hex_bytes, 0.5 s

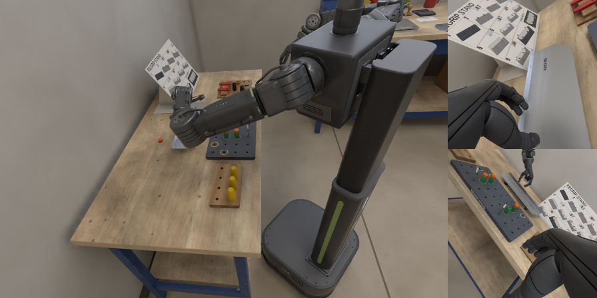R 286 557 1197, 0 100 0, -99 0 -16, 81, tips 13 -10 103, 18 89 104, 3 90 105, -11 90 102, -24 88 86. L -252 657 945, 1 100 0, 49 -1 -87, 35, tips 13 -15 105, 20 -63 105, 6 -63 105, -9 -33 55, -18 -33 50. Base. Camera 1593, -8 68 73, 99 11 0

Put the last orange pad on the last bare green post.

8008008008008008000008008008008008008008008008008008008008008008002966E39008057FD5ED8FC800800800800800800800800800800800800800800800800800800
